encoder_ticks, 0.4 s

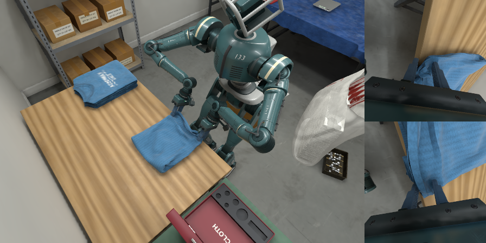R joints 68 41 -109 133 -156 84 14, 353 -129 823, 51 0 -86, 86 -1 51, 33. L joints 74 31 -115 130 -152 85 22, 354 91 822, 51 0 -86, 86 1 51, 33. Torso joints 397. Base. Camera 880 540 1871, -40 -46 -80, -76 65 0
2823,2518,803,3563,272,3006,2206,33,2892,2399,741,3525,318,3015,2300,33,397,0,0,2048

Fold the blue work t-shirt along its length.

2822,2519,802,3570,269,3011,2208,34,2891,2398,741,3531,317,3021,2304,34,397,0,0,2048
